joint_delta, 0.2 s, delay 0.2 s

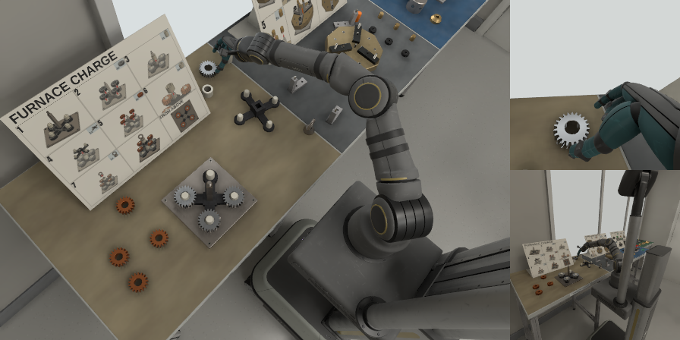R joints 36 64 46 64 115 -25 -109, 718 -92 50, 31 39 -87, 79 -62 0, 44, tips 12 1 105, 12 78 105, 5 37 62. Torso joints 530. Base. Camera 192 429 912, 21 -36 -91, -73 -68 10

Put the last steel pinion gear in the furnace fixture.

R449553469447474518531494t500500500i500500500m500500501 B500500500
